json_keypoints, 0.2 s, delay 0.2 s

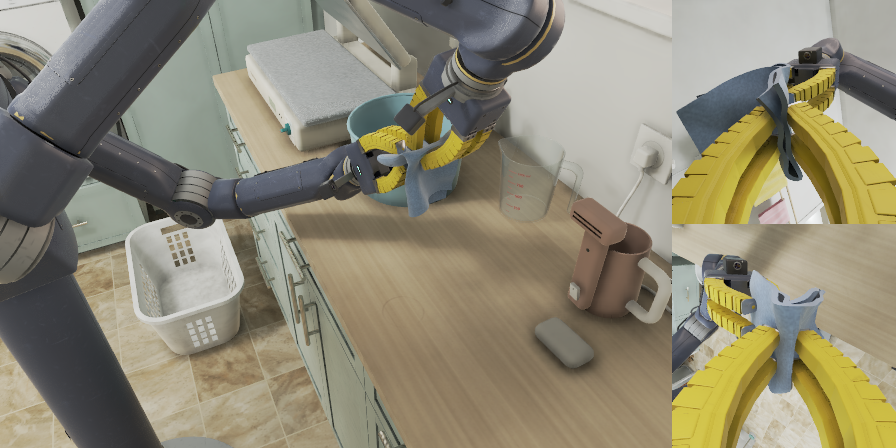R 576 -368 334, -1 48 -88, 3 -88 -48, 8. L 583 -322 309, 3 -81 58, -2 58 81, 2. Camera 161 -880 740, 36 69 -63, 86 -51 -7
{"right": {"points": [577.5, -425.8, 439.4, 575.4, -356.3, 340.7, 576.3, -380.4, 327.5]}, "left": {"points": [579.8, -224.2, 238.8, 583.0, -315.1, 317.9, 583.5, -328.2, 299.6]}}

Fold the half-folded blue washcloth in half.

{"right": {"points": [577.4, -425.9, 439.5, 575.4, -356.8, 340.5, 576.3, -380.0, 327.9]}, "left": {"points": [579.3, -220.4, 236.5, 582.7, -311.3, 315.5, 583.2, -324.5, 297.1]}}
